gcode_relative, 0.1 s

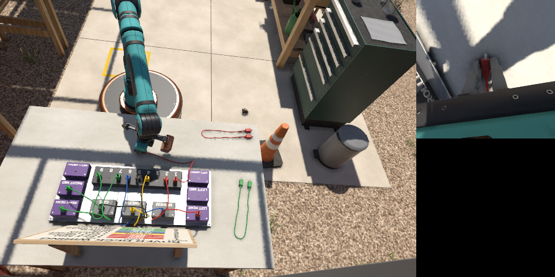R 632 212 858, 1 -24 -97, -100 -4 0, 18. Camera 1151 457 1889, -53 4 -85, -15 98 14

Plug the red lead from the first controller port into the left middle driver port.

G91 G1 X0.1 Y0.3 Z0.4 A-3.2 B-0.1 C-0.1 S17.7
